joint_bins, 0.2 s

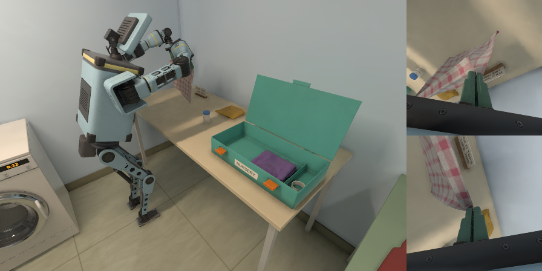R joints 124 5 -82 69 69 -82 -22, 645 34 1152, 57 11 -81, 82 -8 57, 2. L joints 128 23 -81 24 97 -107 134, 655 332 1162, 3 -25 -97, 78 61 -14, 2. Torso joints 443. Base. Camera -255 -1268 1547, 51 67 -55, 79 -62 -2

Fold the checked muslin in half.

128 128 128 128 128 128 128 1 128 128 128 128 128 128 128 0 128 128 128 128
